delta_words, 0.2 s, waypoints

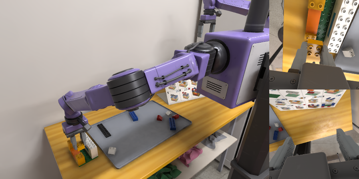R 471 165 1189, 0 100 0, 88 0 47, 94. L -251 534 577, 0 100 0, 78 0 62, 31. Base. Camera 640, -1 43 90, 100 2 0

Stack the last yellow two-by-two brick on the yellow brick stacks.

R away 1 L left 4 down 13 near 12 tipaway 0 close 10 B501500500
